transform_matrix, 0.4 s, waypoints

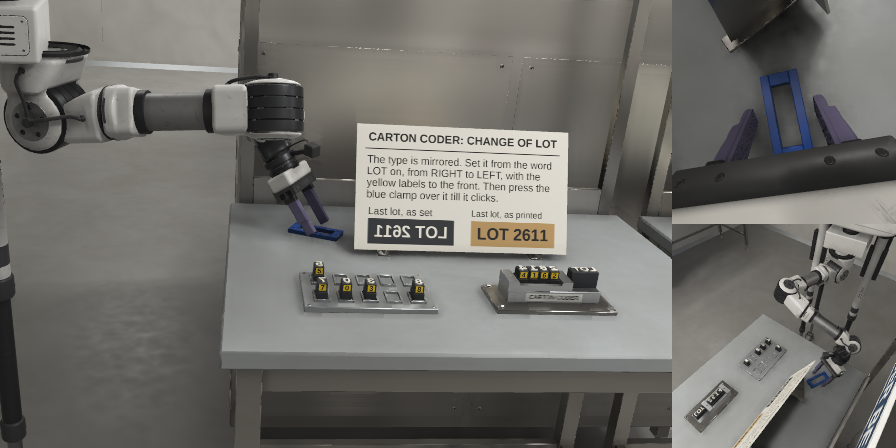R 723 144 23, 48 -32 -82, -55 -83 0, 66. Base. Camera 357 -1301 571, 26 90 -34, 97 -25 7
matrix: 0.681 -0.554 0.480 0.723 -0.450 -0.833 -0.322 0.144 0.578 0.003 -0.816 0.023; gripper: 0.066
base: 0.000 0.000 0.000

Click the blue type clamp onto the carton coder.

matrix: 0.680 -0.553 0.481 0.722 -0.454 -0.833 -0.315 0.143 0.575 -0.005 -0.818 0.012; gripper: 0.030
